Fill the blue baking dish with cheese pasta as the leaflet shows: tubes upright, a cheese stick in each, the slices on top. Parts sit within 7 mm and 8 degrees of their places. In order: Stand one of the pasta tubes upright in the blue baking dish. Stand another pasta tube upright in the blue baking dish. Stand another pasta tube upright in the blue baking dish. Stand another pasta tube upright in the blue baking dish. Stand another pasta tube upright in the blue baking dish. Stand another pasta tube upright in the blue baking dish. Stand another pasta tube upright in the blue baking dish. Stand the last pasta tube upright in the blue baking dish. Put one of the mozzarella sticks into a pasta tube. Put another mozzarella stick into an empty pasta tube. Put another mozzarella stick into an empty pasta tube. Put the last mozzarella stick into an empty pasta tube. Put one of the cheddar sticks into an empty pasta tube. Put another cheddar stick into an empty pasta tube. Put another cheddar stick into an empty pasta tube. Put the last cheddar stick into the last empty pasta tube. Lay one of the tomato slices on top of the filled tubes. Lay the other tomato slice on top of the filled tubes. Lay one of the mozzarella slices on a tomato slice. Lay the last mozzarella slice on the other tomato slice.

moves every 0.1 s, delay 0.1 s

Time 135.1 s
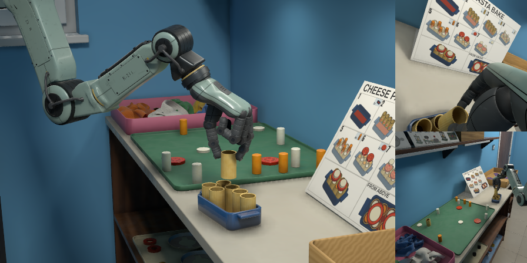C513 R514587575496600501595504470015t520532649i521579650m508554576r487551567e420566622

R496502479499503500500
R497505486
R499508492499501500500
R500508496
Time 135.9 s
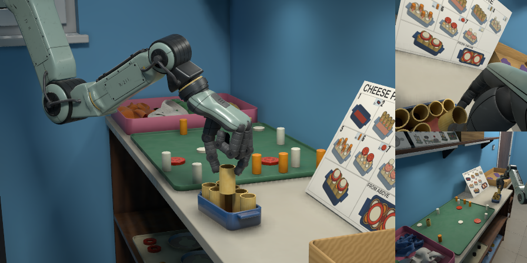C513 R513591564496600501594504466015t520532649i521579650m508554576r487551567e421565618

R500501501
R499502501
R499503500
R499504499500500499500
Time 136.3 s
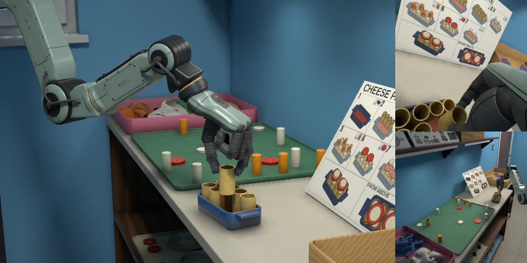C513 R513592565496600501594504466015t520532649i521579650m508554576r487551567e421566619

R499504499
R499504500
R499505500
R499505500
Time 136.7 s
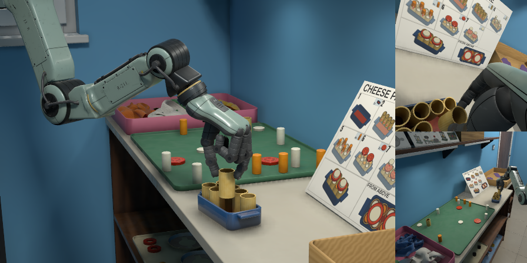C513 R512594564497600501594503466015t520532649i521579650m508554576r487551567e420566619

R500505501
R501505501
R501505500
R500505500
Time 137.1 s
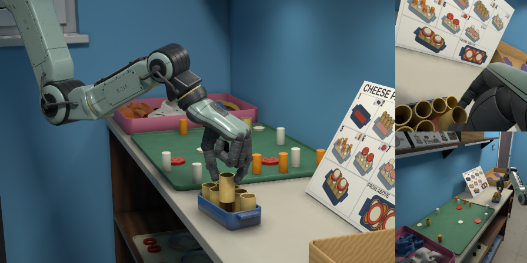C513 R512596564497600501594503466015t520532649i521579650m508554576r487551567e419566619

R500505501
R500504501
R500504501
R499504500
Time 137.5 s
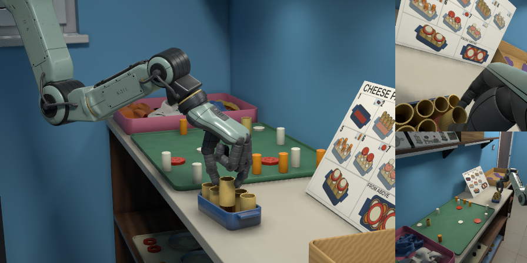C513 R512598565497600501594503466015t520532649i521579650m508554576r487551567e419566620

R499504501
R499503502
R498503503
R498504503
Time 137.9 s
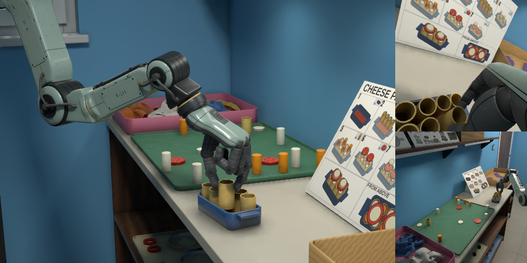C513 R512600565497600501594503466015t520532649i521579650m508554576r487551567e418567621

R498504504
R498504504
R498504503
R499503501
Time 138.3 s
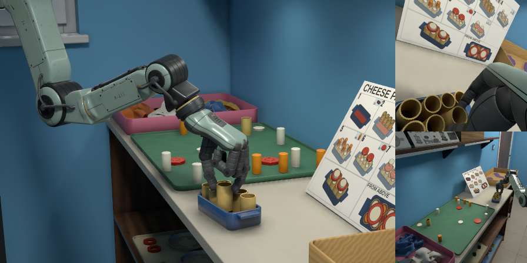C513 R511602567497600501594503466015t520532649i521579650m508554576r487551567e416568622

R500502500
R500502500
R500503500
R500503500
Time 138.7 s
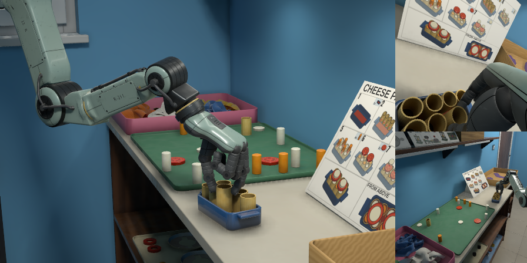C513 R511603567497600501594503466015t520532649i521579650m508554576r487551567e416568622

hold
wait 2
Rt500505499i500495499
Rt501500500i500499500
Rt500499500i500501500
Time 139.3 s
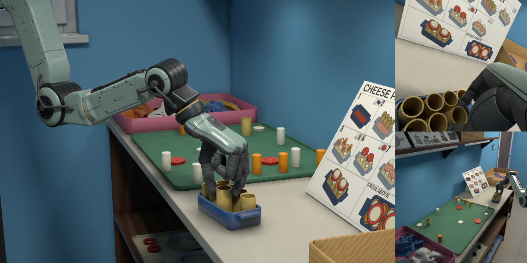C513 R511604567497600501594503466015t520532649i520579650m508554576r487551567e416568622

hold
Rt500499500i500501500
Rt500499500i500501500
Rt500496500i500504500
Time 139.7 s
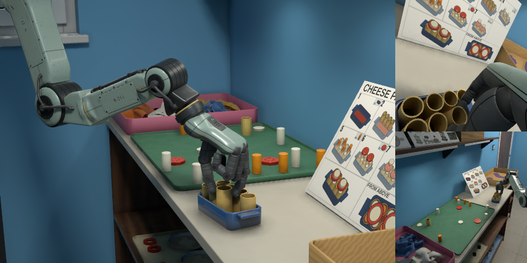C513 R511604567497600501594503466018t520530649i520581650m508554576r487551567e416568622

hold
Rt500498500m500499504r500499504
Rm500499507r500498506
Rt500501500m500500507r500499506
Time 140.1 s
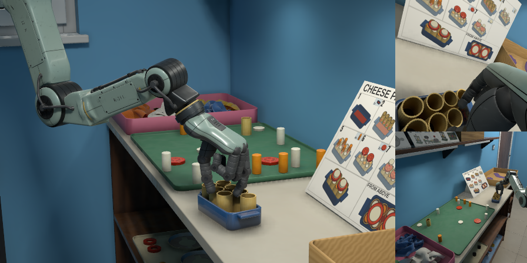C513 R511604567497600501594503466023t520527649i520584650m508553578r487551569e416568622

Rm500500505r500499504
hold
hold
R500494500
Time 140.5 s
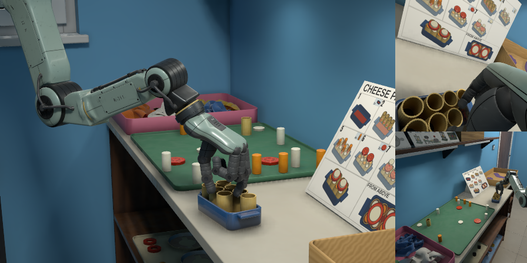C513 R511604567497600501594503466022t520527649i520584650m508553584r487549574e416568622

R500488501
R501483503m500500502r500499502
R502482508500499500500i499500500m499500503r500499504
R503487521500497500500
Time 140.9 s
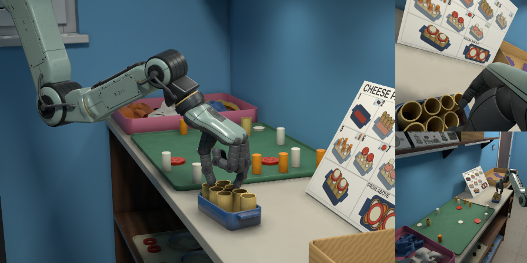C513 R511598568497600500594503466022t520527649i520585650m508552585r487549576e416568622

R504494534500496500500m500500503r500500503
R505498541500495500500
R506500544500494500500m500500502
R507501543500494500500
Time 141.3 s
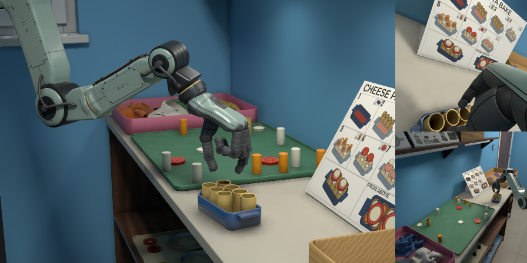C513 R513595583497600500596503472022t520527649i520585650m508552589r487548579e415569627

R507502543501494500500
R507500544501494499500
R506499544501494500500
R506499543501494500500
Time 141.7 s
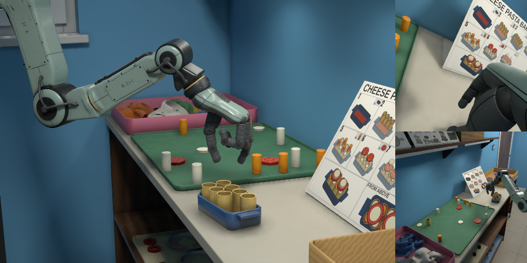C513 R515596603498600499598502481022t520527649i520585650m508552589r487548579e412570633

R507500542501495500500
R508501542501494500500
R509501543501494499500
R508500544501494499500
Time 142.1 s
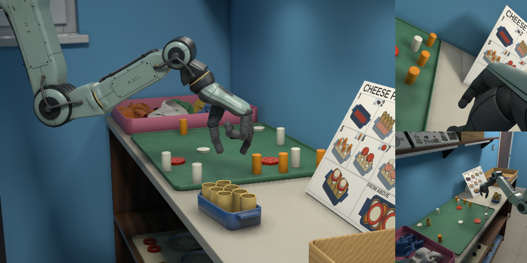C513 R518596622497600499599502490022t520527649i520585650m508552589r487548579e411571637

R507498544501494500500
R507498544500494500500
R507500544500494500500
R506501543501495500500
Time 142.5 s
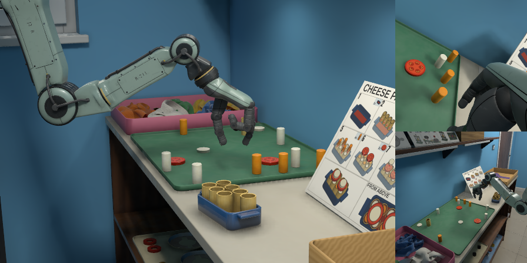C513 R521595642498600499600502499022t520527649i520585650m508552589r487548579e412571641

R506501543501495499500
R507501543501494499500
R507502543501494500500
R507501543501494500500
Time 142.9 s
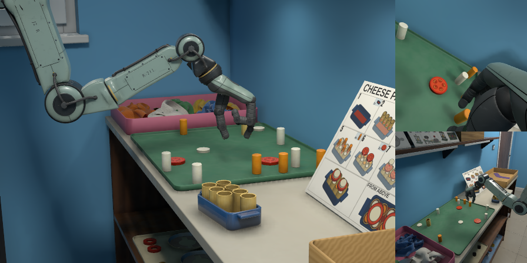C513 R524596662498600499600502507022t520527649i520585650m508552589r487548579e414570645

R507501544501494500500
R508499544501494499500
R508498544500494499500
R507498544501494500500
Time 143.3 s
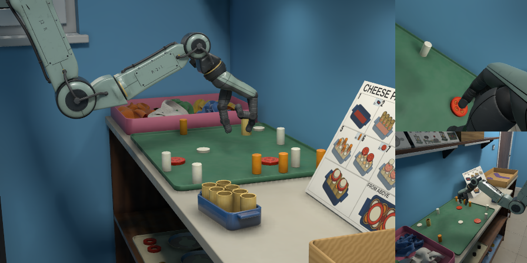C513 R526596682499600499599502517022t520527649i520585650m508552589r487548579e419569650

R507499544501494500500
R507499544501495499500
R507500545501495499500
R507500545500494500500
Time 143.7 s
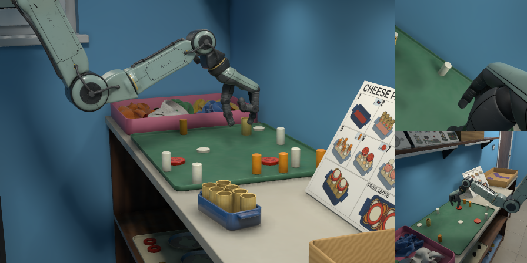C513 R529596702499600499597501525022t520527649i520585650m508552589r487548579e425566657

R508500545500494500500
R508500544501494499500
R508500543501494499500
R508499543501494500500
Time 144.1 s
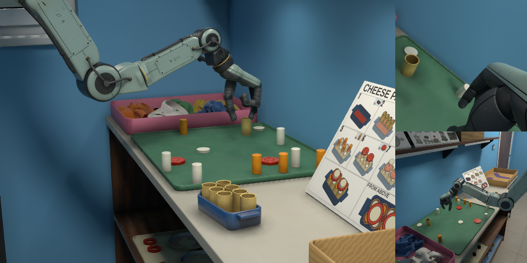C513 R532596722499600499594501534022t520527649i520585650m508552589r487548579e432561665

R507499543501495500500
R506500542501495499500
R505501542501494499500
R505500539501495499500
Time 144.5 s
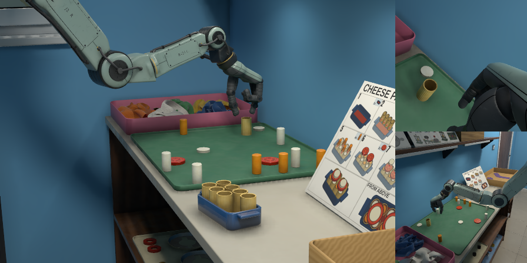C513 R535596742499600499591502542022t520527649i520585650m508552589r487548579e439554675

R506499535501495499500
R505499530501496499500
R505499525500497499500
R504503518500498500500
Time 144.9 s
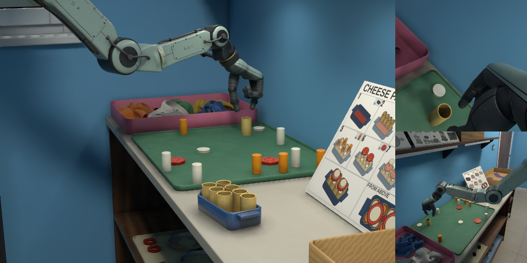C513 R536596757499600499588501548022t520527649i520585650m508552589r487548579e444546684

R502507511501498500500
R501508505
R501507501
R500504499
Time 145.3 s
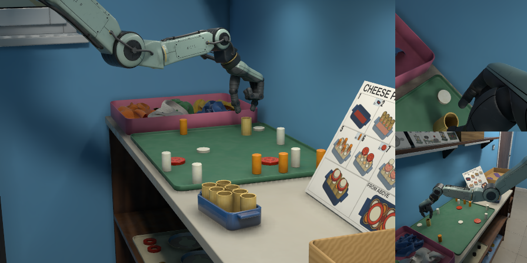C513 R537599761499600499587501550022t520527649i520585650m508552589r487548579e447542688

hold
hold
R500504500t499499500i500501500
R501509500t499496500i500504500
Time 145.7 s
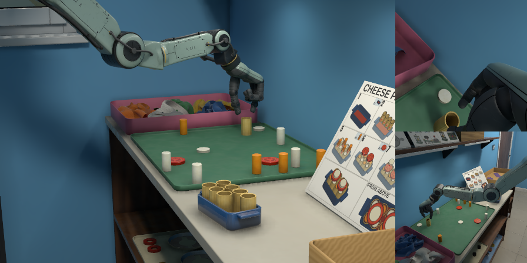C513 R537600761499600500587501550022t520527649i520585650m508552589r487548579e447542688

R501510500
R501509499
R500509499
R500509499
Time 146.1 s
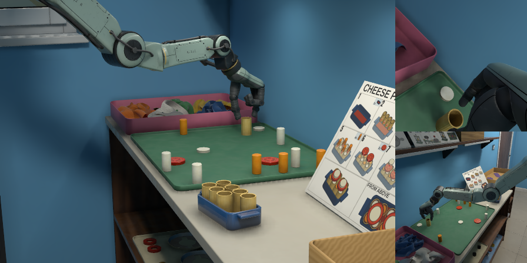C513 R538604761499600500587501550027t519524649i520589650m508552589r487548579e447542688

R500507500
R500505500
R500503500
hold
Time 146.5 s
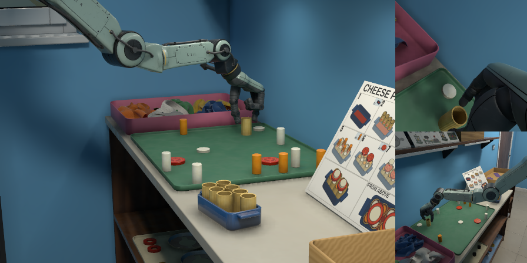C513 R538607761499600500587501550028t519524649i520589650m508552589r487548579e447542688

hold
Rt500503500i500496500
Rt500507500i500493500
hold
Rt500505500i500493500
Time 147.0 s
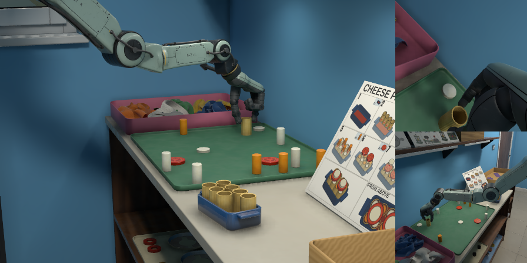C513 R538607761499600500587501550021t519528649i520584651m508552589r487548579e447542688

Rt500504500i501493500
Rt500504500i501493500
Rt501502499i501496499
Rt501506498i501493497m500500498r500500499
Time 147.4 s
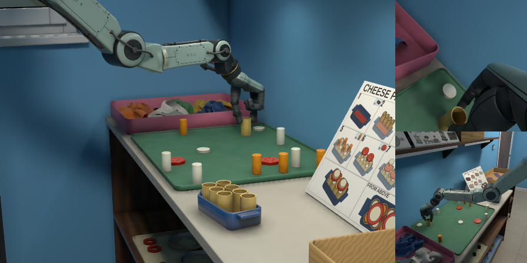C513 R538607761499600500587501550016t519531649i520579651m508552589r487548579e447542688

Rt501510498i501490497m500500496r500500496
Rt501512497i501490497
Rt501511498m500500496r500500496
Rm500500496r500500497
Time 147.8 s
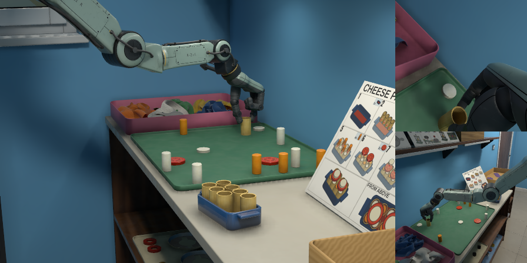C513 R538607761499600500587501550015t519531648i520578650m508552586r487548576e447542688

Rm500500496r500500497
Rm500500496r500501497
hold
R500499500m500500496r500501497
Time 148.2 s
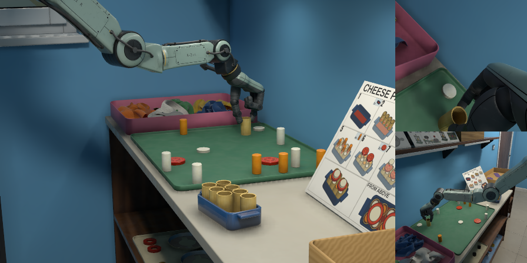C513 R538607761499600500587501550015t519531649i520578650m508552580r487549572e447542688

R500494500
R500487500m500501497r500501497
R500481500
R501476499
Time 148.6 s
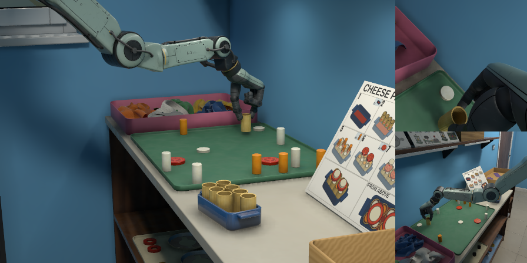C513 R538603761500600500587500550015t519531649i520578650m508553577r487550569e447542688

R501471498m500501499r500502499
R500469495
R498474487500502500500
R496482477500504501500
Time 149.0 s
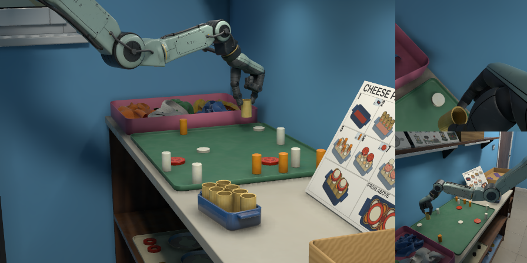C513 R538590759500600500587500550016t519531649i520578650m508554575r487552567e447543687

R495491467499504501500
R494497462499504501500
R493500458500505501500
R493500457500506501500
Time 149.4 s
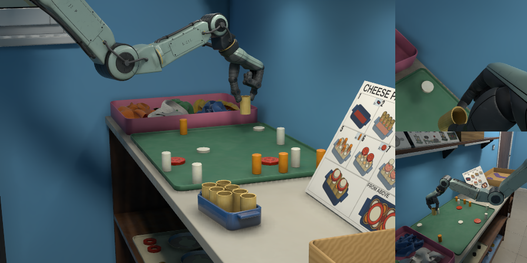C513 R536586744500600500590500544016t519531649i520578650m508554575r487552567e443550680

R494501457499505501500
R494501457499505500500
R495502457499505501500
R496502457499505501500
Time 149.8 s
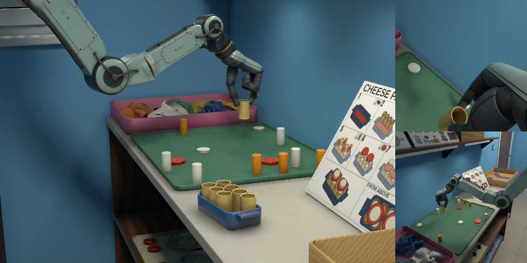C513 R533586725500600500593500536016t519531649i520578650m508554575r487552567e437557670

R495501457499505501500
R493501457499506501500
R493501457499506501500
R494501457500505500500
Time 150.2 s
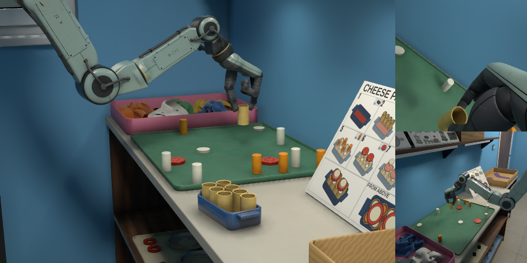C513 R531587706499600500596501528016t519531649i520578650m508554575r487552567e432562661

R496502456500505500500
R496502456499505501500
R495501458499505501500
R493501459499505501500
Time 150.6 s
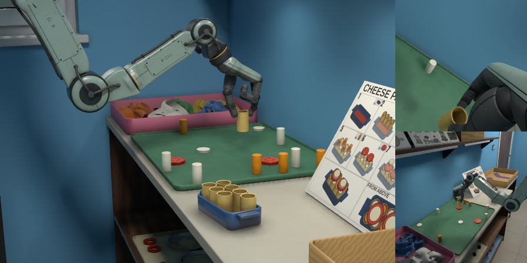C513 R530587686499600500598501521016t519531649i520578650m508554575r487552567e427565654

R493501459499505501500
R495500458499506500500
R495500458499506500500
R494499459500505501500
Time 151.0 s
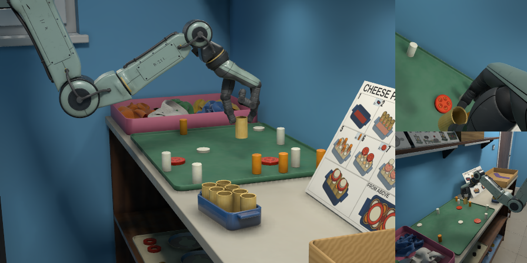C513 R527587667499600500599501512016t519531649i520578650m508554575r487552567e422568648

R494499459500505501500
R494500459499505500500
R494501458499505500500
R494500457499505500500
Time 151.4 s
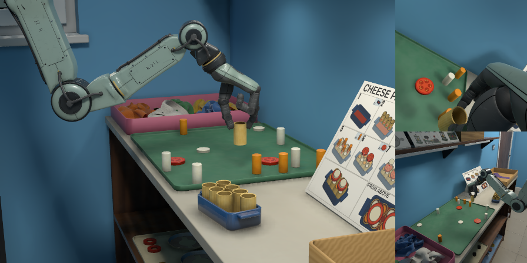C513 R525587649498600500600502505016t519531649i520578650m508554575r487552567e419569643

R493500458499505501500
R493500458500505501500
R494499458500505500500
R495499457499506500500
